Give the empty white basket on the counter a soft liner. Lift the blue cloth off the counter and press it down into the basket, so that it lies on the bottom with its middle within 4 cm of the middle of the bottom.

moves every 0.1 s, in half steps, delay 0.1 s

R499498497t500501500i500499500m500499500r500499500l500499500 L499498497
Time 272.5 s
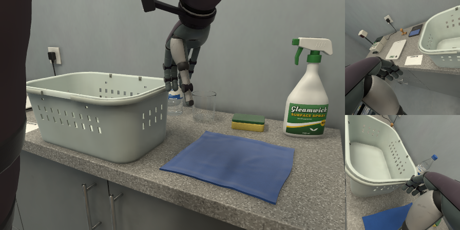C519 R503533375500600500474500597114t515476637i521609641m504609641r487610636l472611618e481481266 L385521370500600500526500403114t515524637i521391641m504391641r487390636l472389618e334483274

R514504499500492500500
R537512503500480500500t500501501i500498500m500498500r500498500l500499501
R557520504500470500500i500499500r500499500
R570526507500462500500t500502501i500499500m500498500r500498500
R574528507500460500500i500499500
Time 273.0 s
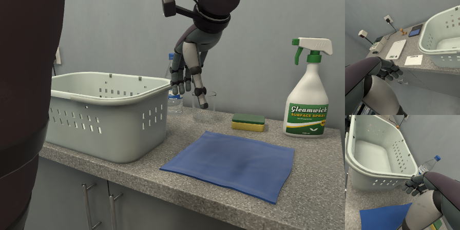C519 R510536376500600500463500593114t515477638i521607641m504608640r487608636l472610619e483482270 L385521370500600500526500403114t515524637i521391641m504391641r487390636l472389618e334483274

R574530507502458501500i500498500m500498500r500498500l500499501
R572532506502460501500
R571536505500460500500t500501500r500499500l501500500
R566544505501460498500t500503501i500499500r500499500l500499500
R558554507501458498500t500509503i500495501m500497500r500498500l500499500
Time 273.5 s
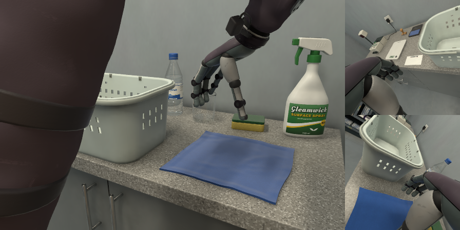C519 R526543378500600500436500577111t515479639i521605641m504605640r488606636l472608620e486484290 L385521370500600500526500403114t515524637i521391641m504391641r487390636l472389618e334483274

R548562504500458500500t500501500i500498500m500498500
R537566503500460500500l500498501
R525554500500470500500
R513530498500482500500t500499500
hold
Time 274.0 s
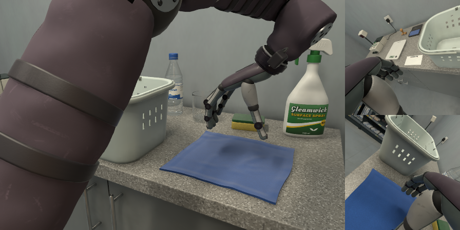C519 R536556380500600500417500556107t515481639i521603641m504603640r488604636l472605621e490491311 L385521371500600500526500403114t515524637i521391641m504391641r487390636l472389618e334483274

R499500497
Rl500501500
hold
Rl500501499
hold
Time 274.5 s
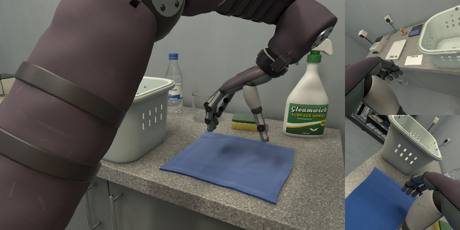C519 R536557380500600500416500555107t515481639i521603641m504603640r488604636l472606621e490492313 L385521370500600499526500403114t515524637i521391641m504391641r487390636l472389618e334483274

R497496496
R497494496
hold
R497496496
hold
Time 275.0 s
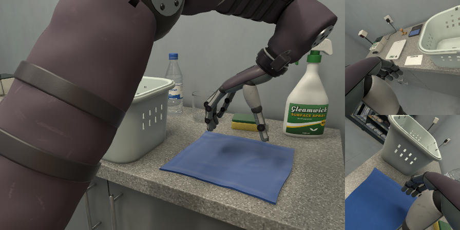C519 R536556380500600500416500555107t515481639i521603641m504603640r488604636l473602623e490492312 L385521370500600499526500403114t515524637i521391641m504391641r487390636l472389618e334483274

hold
R499502497
R500522500
R500546500499500497500
R500560500
R500558500
R500548500
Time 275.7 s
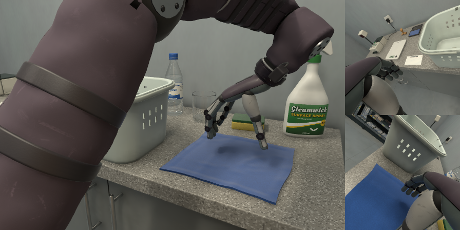C519 R536561380501600500416501555107t515481639i521603641m504603640r488604636l473602623e491493313 L385521370500600500526500403114t515524637i521391641m504391641r487390636l472389618e334483274

R498536499
R498528499
R498522499
R498514499
hold
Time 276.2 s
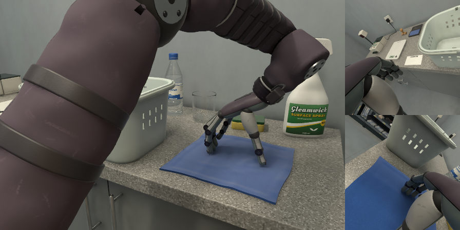C519 R536571380501600500416501555107t515481639i521603641m504603640r488604636l473602623e491494315 L385521370500600499526500403114t515524637i521391641m504391641r487390636l472389618e334483274

hold
Rt500505500i500494500m500495500r500494500l500501498
Rt500511500i500490500r500489500l500494498
Rt500505500i500495500m500494500r500495500
Rt500513500i500487500m500487501r500488500l499495497
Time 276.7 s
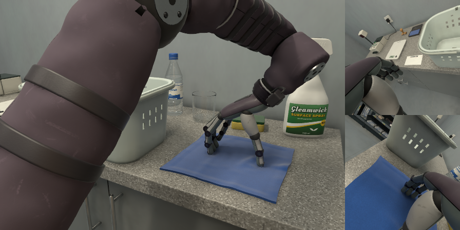C519 R536572381500600500416500555098t515486639i521598640m504600640r488598636l473600623e491494315 L385521370500600499526500403114t515524637i521391641m504391641r487390636l472389618e334483274

Rt500514500i500487500m500487500r500488500l499492499
Ri500487500m500488500r500488500l500489500
Rt500512500i500488500m500488500r500488500l500488500
Rt500511500i500488500m500488500r500488500l500489500
Rt500510500i500488500m500489500r500488500l500488500
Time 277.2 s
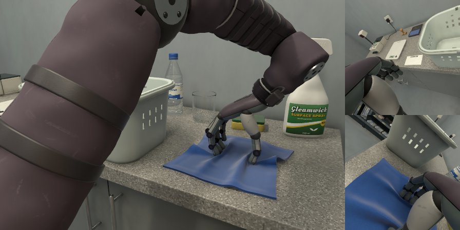C519 R536572381501600500416500555068t515501639i521584640m504585640r488583636l472586621e491494315 L385521370500600499526500403114t515524637i521391641m504391641r487390636l472389618e334483274

Rt500499500i500496500m500496500r500495500l500495500
Rt500498500i500496500m500496500r500495500l500495500
Rt500499500i500496500m500496500r500495500l500495500
Rt500502500m500496501r500495500
R501502494t500503500i500496501m500496501r500495500l500495500
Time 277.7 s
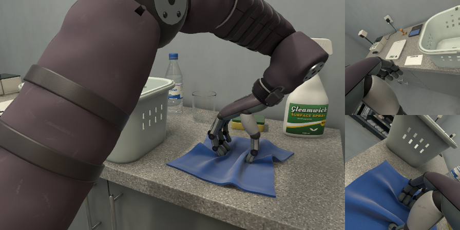C519 R536572381501600500416501555049t515508639i521572640m504572640r488569636l472573621e491494315 L385521370500600499526500403114t515524637i521391641m504391641r487390636l472389618e334483274

Rt500504500i500496500m500496500r500495500l500495500
Rt500505500i500496500m500495500r500495500l500495500
Rt500505500i500495500m500496500r500495500l500495500
Rt500506500m500496500r500495500l500494500
Rt500506500i500496500m500496500r500495500l500495500
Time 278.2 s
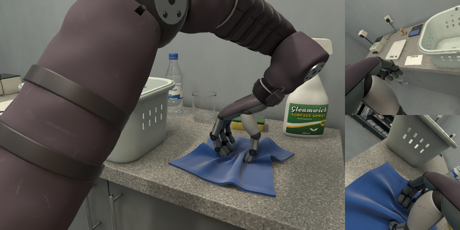C519 R536572380501600500416501555037t515513639i521565640m504564640r488560636l472563621e491494315 L385521370500600499526500403114t515524637i521391641m504391641r487390636l472389618e334483274

Rt500505500i500496500m500496500r500495500l500494500
Rt500506500i500496500m500496500r500495500l500494500
Rt500506500i500496501m500496501r500495500l500494500
Rt500506500i500496501m500496501r500494500l500494500
Rt500506500i500496500m500496500r500494500l500494500
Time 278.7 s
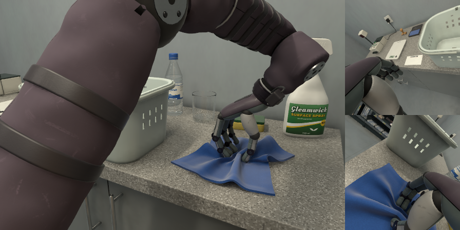C519 R536572380501600500416501555024t515519640i521559640m504558640r487552636l472554621e491494315 L385521370500600499526500403114t515524637i521391641m504391641r487390636l472389618e334483274

Rt500506500i500494500m500495500r500494499l500494500
R500500496t500506500i500495500m500495500r500494499l500495500
R500492496t500507500i500495500m500495500
R500480496t500508500i500494500m500495500
R497458496t500503499i500493499m500495499
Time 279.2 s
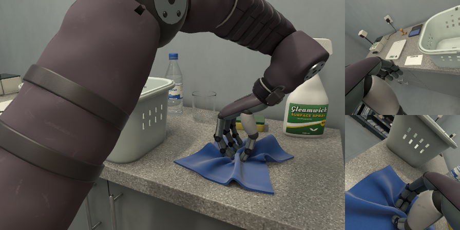C519 R536572380501600500416501555013t515524640i521553641m504552641r487543636l472545621e491494315 L385521370500600499526500403114t515524637i521391641m504391641r487390636l472389618e334483274

R497436498i500492499m500494499
R493408501i500492499m500494499
R491388504502498501500i499493499m500494499
R483372506t501508499i499496498m500498499
R473366508501498503500t502521495i498491495m500496497
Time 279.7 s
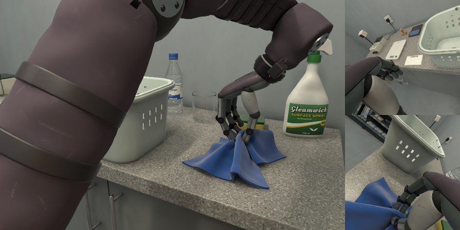C519 R536557381501600500416501555010t514521640i522546642m504546641r487542636l472545621e490492312 L385521370500600499526500403114t515524637i521391641m504391641r487390636l472389618e334483274

R459370512t503532491i497485492m500493496
R450376516t504536488i497482491m501491495
R441378520
R436378519501500503500i499481490m501490495
R426386523i498480490
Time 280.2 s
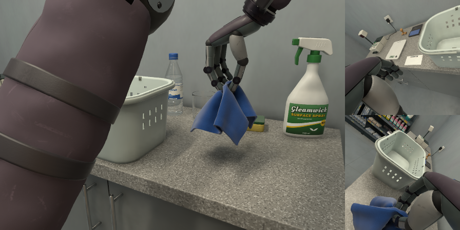C519 R527530384500600500416500554005t514526640i520547642m505547641r487542636l472545621e488491312 L385521370500600500526500403114t515524637i521391641m504391641r487390636l472389618e334483274

R416398527501498503500t504534488m500489495
R403416535
R394434542502498501500t504535487i496480490m500488494
R385458546
R381478545502498501500
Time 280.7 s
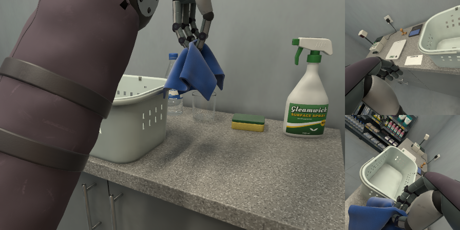C519 R509509391499600501415498553005t515526640i522546642m504547641r487542636l472545621e484491315 L385521370500600499526500403114t515524637i521391641m504391641r487390636l472389618e334483274

R376494545501498503500
R374502544t503536487m502489495
R376504545503500502500
R376502545503498502500
R374500544m501488494
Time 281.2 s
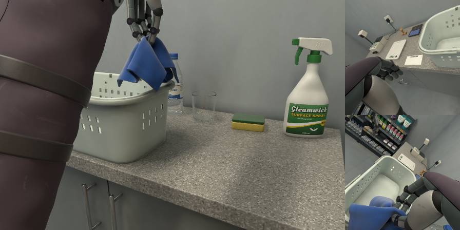C519 R485507401497600501415497552004t515526641i523546642m503546642r487542636l472545621e476487314 L385521370500600499526500403114t515524637i521391641m504391641r487390636l472389618e334483274

R373500546e455500523
R379502545e453502526
R390502541502500501500e454506529
R422502529
R457500515
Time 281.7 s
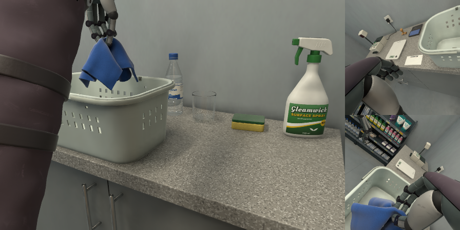C519 R458508411497600502414496552004t515526641i523546642m503546642r487542636l472545621e467487318 L385521370500600499526500403114t515524637i521391641m504391641r487390636l472389618e334483274

R485498503
hold
R500498496502498501500
hold
hold
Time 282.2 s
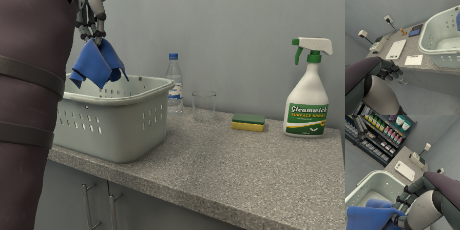C519 R450508414496600503415495552004t515526641i523546642m503546642r487542636l472545621e465488320 L385521370500600500526500403114t515524637i521391641m504391641r487390636l472389618e334483274

R499498497
R499504497
R497528498498500499500
R497558498497500496500
R495590497
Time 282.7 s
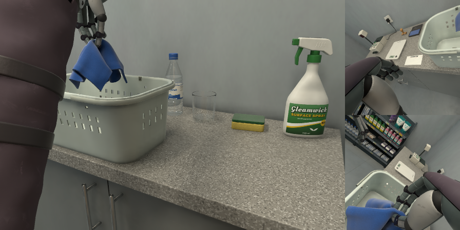C519 R450510414496600503414495551004t515526641i523546642m503546642r487542636l472545621e466487319 L385521370500600500526500403114t515524637i521391641m504391641r487390636l472389618e334483274

R496610495498500495500
R496622495497500494500
R497624496497500494500
R499620497
R501612498497500496500
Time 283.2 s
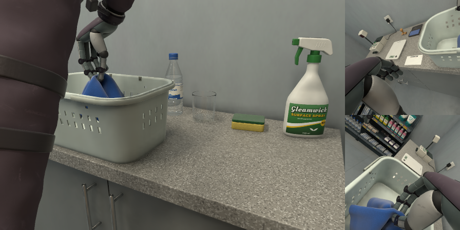C519 R450530414499600501414499551004t515526641i523546642m503546642r487542636l472545621e469485314 L385521370500600499526500403114t515524637i521391641m504391641r487390636l472389618e334483274

R502606497499500497500
R502600497
R502588497
R501576498
R498560499
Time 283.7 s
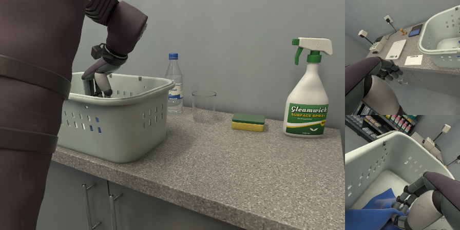C519 R451555414501600499414501551004t515526641i523546642m503545642r487542636l472545621e470486315 L385521370500600500526500403114t515524637i521391641m504391641r487390636l472389618e334483274

R500548500
R498538499
R499536497
R499526497
Ri495481490
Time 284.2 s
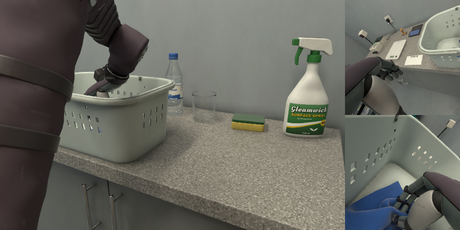C519 R450567414501600500414501551004t515526641i523546642m503545642r487542636l472545621e469487317 L385521370500600500526500403114t515524637i521391641m504391641r487390636l472389618e334483274

R502512497t502525492i497491494m501497497r499507501l500507501
R502512497t500516496i497498496m501501498r500507500l500506500
R502512497t499495499i498516499m500515499r499518501l500517500
Rt500503499i499506499m500507500r501507500l500506499
R499510497t499490500i499516500m500519501r501515500l500515499
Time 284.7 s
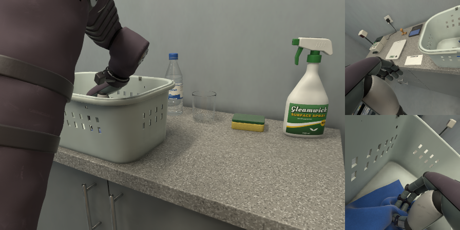C519 R451569414501600500414501551006t515527640i522550641m504548640r487549636l472551621e469487318 L385521370500600500526500403114t515524637i521391641m504391641r487390636l472389618e334483274

R499508497t500494500i499510500m500514502r501506499l500507500
R499510497t500481499i498523499m500527501r500514500l500517500
Rt500470498i498533498m501537500r500523500l500523500
R497508496t500458496i498544495m501545498r500532500l500532500
R497508496t501458493i498542493m501548494r500526501l500528499
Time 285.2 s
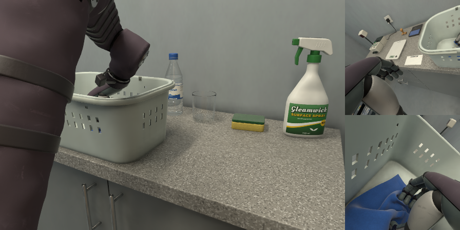C519 R451570414501600500414501551058t515506639i520581639m504578638r488575636l472578621e469487318 L385521370500600500526500403114t515524637i521391641m504391641r487390636l472389618e334483274

Rt502472492i499531493m501536494r500519499
R499506497t502485494i500519496m500524497r500511499
Rt500494497i501505501
Rt499509505i502488507m500496505r500498500
Rt499520509i502474510m499481507l500499500
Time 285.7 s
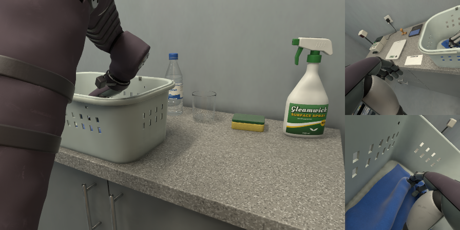C519 R451571414500600500414500551114t517463631i519632631m505629633r488607636l472606620e469488318 L385521370500600499526500403114t515524637i521391641m504391641r487390636l472389618e334483274

Rt499527510i501469510m499477507
R502496497t499527508i500473506m500480505
R502486497t500516504i500482502m500486502r500497500l500497500e488498500
R502466497t500502500i500492500m500492501r500496500l500496500
R502440497t500495498r500494500l500495500
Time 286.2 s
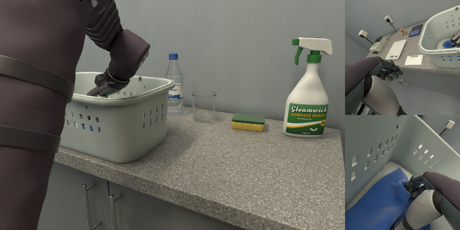C519 R450569414500600501414499551089t515497644i521597642m504604640r488603636l472604621e469487317 L385521370500600500526500403114t515524637i521391641m504391641r487390636l472389618e334483274

R505410496t500493498m500498500r500495500l500496500
R509386496t500495498i500500499r500495500l500496500
R516372493t500486496i500512499m500506500r500510500l500511498
R521368487l500511499
R526370482l500506500
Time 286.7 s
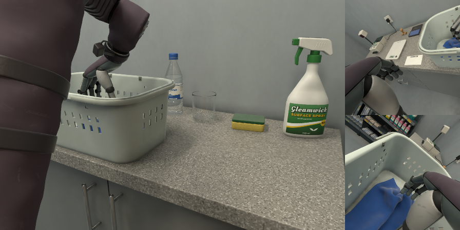C519 R452550414501600500414501551097t515487641i521598641m504602640r488598636l472602621e469486314 L385521370500600500526500403114t515524637i521391641m504391641r487390636l472389618e334483274

R527370481l500500501
R527378481t500499500
R525388480
R521412482
R513446489
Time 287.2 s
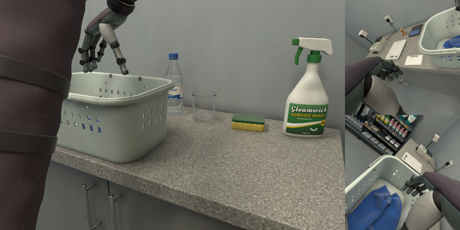C519 R458523410501600500414501551113t515478638i521607641m504607640r488607636l472607620e470485313 L385521370500600500526500403114t515524637i521391641m504391641r487390636l472389618e334483274

Rl500502499
hold
hold
hold
hold
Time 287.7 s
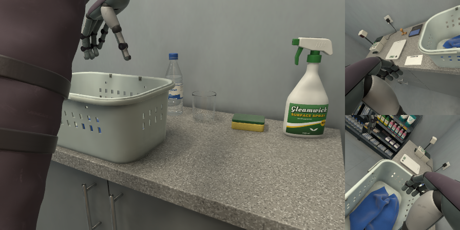C519 R460517409501600500414501551113t515478638i521607641m504607640r488607636l472609619e470485314 L385521370500600499526500403114t515524637i521391641m504391641r487390636l472389618e334483274

hold
hold
hold
hold
hold
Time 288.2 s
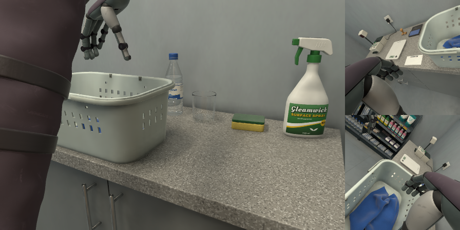C519 R460517409501600499414501551113t515478638i521607641m504607640r488607636l472609619e470485314 L385521370500600500526500403114t515524637i521391641m504391641r487390636l472389618e334483274

done
